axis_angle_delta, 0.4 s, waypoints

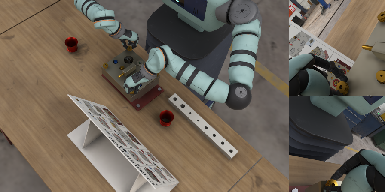R 332 -86 928, 0 0 -100, -68 73 0, 6, tips 14 26 105, 13 51 105, 5 37 53. L 477 56 923, 0 0 -100, -91 42 0, 1, tips 2 -30 105, 24 -49 105, 6 -38 58. Base. Camera 1057 512 2143, -42 -29 -86, -65 76 6

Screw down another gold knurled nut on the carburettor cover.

right position: 0.1 0.1 0.0; gripper: 0.0; thumb: -0.1 0.9 -0.2; index: 0.2 -0.8 -0.3; middle: 0.0 0.0 0.0
left position: 0.1 0.0 -0.1; rotation: -0.59 0.63 -0.50 0.1; gripper: 1.3; thumb: 0.8 0.8 0.0; index: -0.8 -0.9 0.0; middle: 0.0 0.0 -0.1
base: 0.0 0.0 0.0
